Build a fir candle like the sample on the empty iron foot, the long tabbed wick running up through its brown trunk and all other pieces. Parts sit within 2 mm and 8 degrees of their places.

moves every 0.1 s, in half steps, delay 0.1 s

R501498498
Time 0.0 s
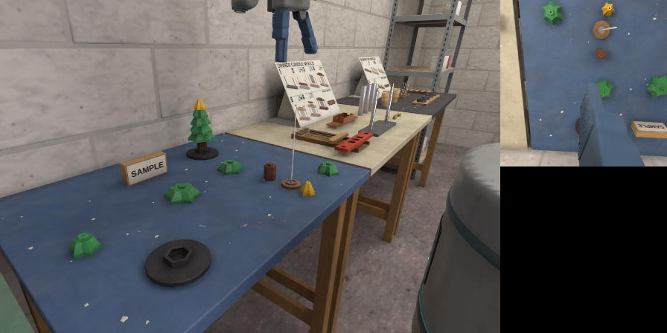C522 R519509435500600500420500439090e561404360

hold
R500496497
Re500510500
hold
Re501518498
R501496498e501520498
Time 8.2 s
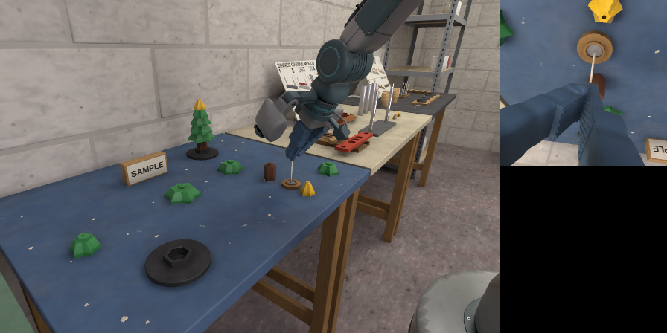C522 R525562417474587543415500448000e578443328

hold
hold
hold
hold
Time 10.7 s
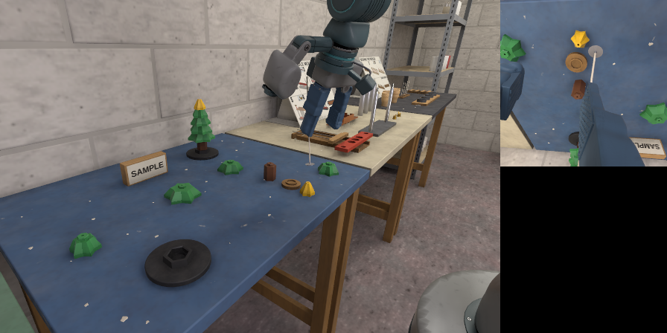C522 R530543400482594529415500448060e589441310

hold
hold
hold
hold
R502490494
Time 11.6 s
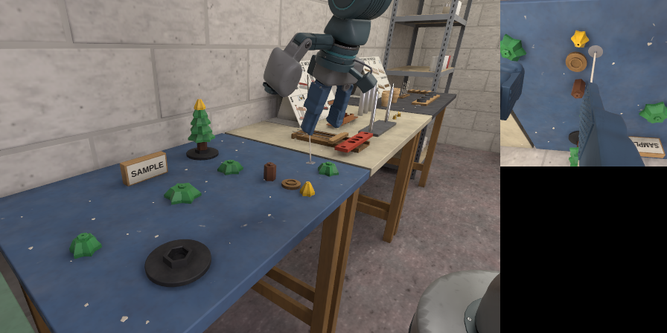C522 R530542400482594529415500448060e589441310

hold
hold
hold
hold
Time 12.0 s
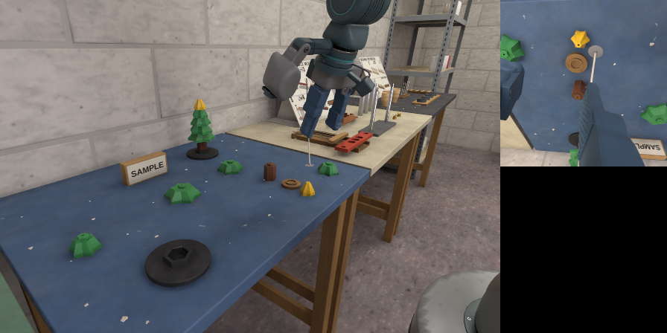C522 R530543400482594529415500448060e589441310

R476502475500496500460
R452504450502492501460
R435506430503480502460
R428506423505470506460
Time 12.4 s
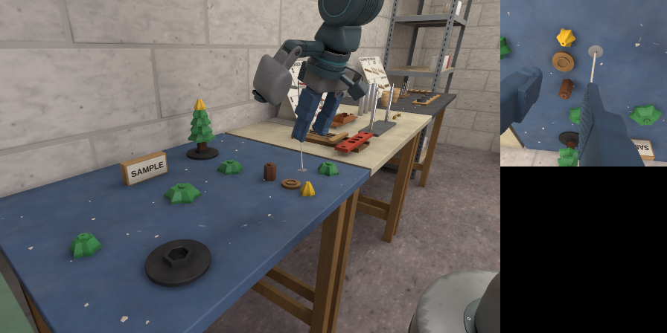C522 R522544391480594529419500442020e590441308

R423510419504466508480
R421512418503464510500
R421514415503462510500
R419512414505462511500
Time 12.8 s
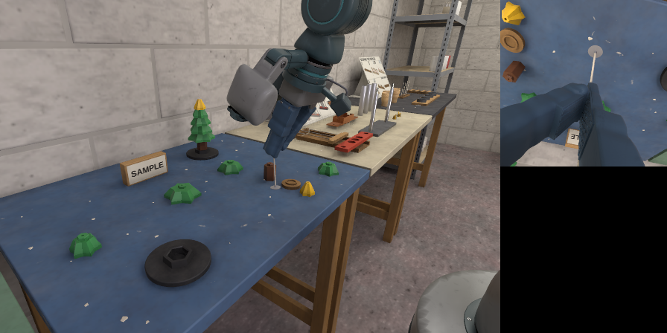C522 R503548372467591525438499421000e591441308

R419510414505462511500
R418508416503464510500
R419510414503464510500
R422512416503464510500
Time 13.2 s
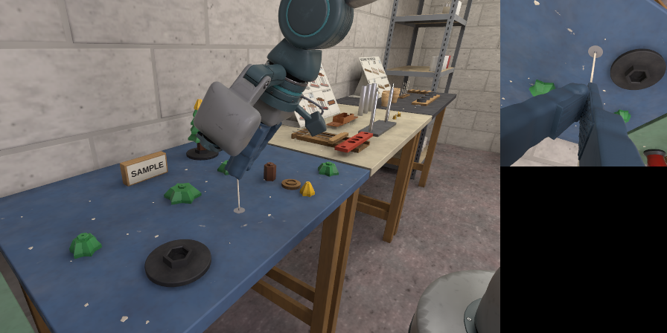C522 R488550357457588520458499409000e587441310

R435510430502472507500
R450508446501482506500
R467506461
R479504475
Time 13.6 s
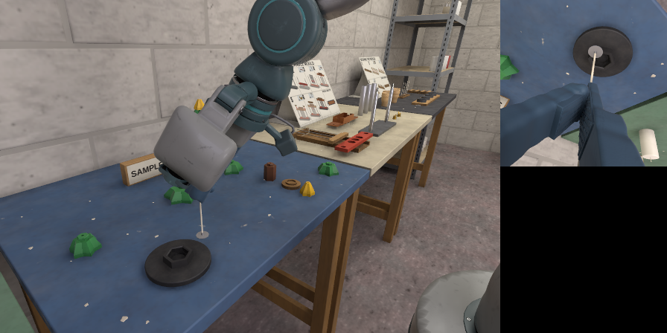C522 R477553345452587515470500404000e581441311

R491500486499498502500
hold
hold
hold
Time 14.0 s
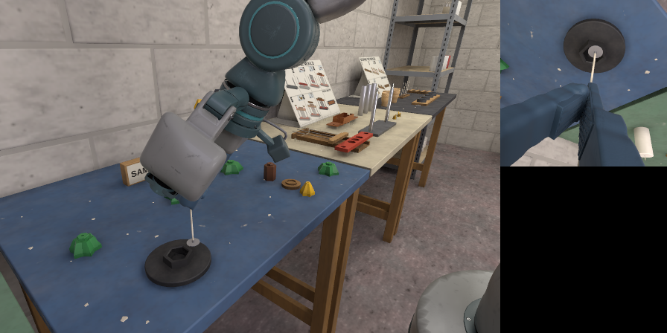C522 R476553343452586514471499404000e580441311

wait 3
R503496500
hold
hold
R502498501
hold
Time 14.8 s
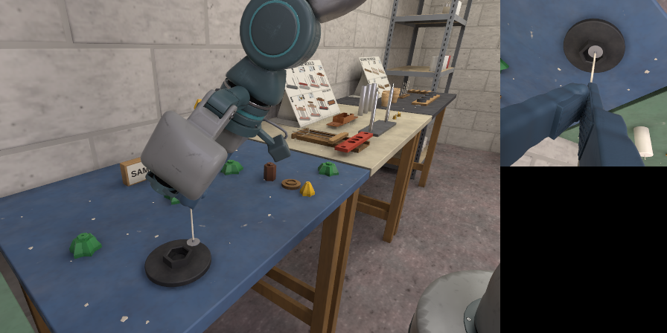C522 R476553343451586514471499404000e580441311

R492504501
R472514504
R463524507
R471528506
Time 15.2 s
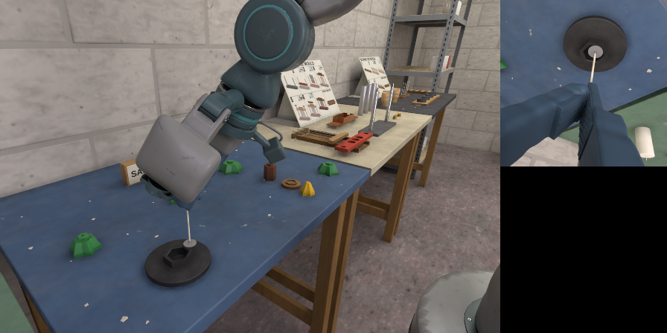C522 R472555344452586514471499404000e574442313

R488526503
R499520502
R504516501
R503510500
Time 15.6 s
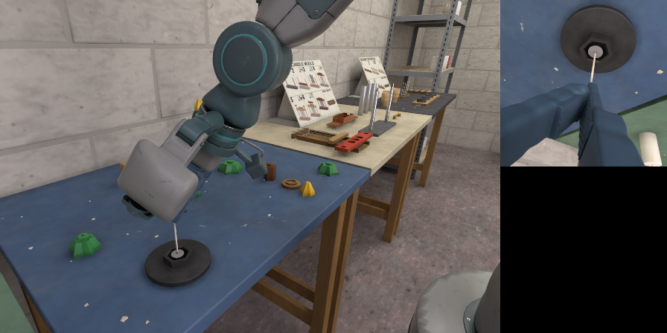C522 R469561345452586514471499404000e569443315

R503506500
hold
hold
R501504498
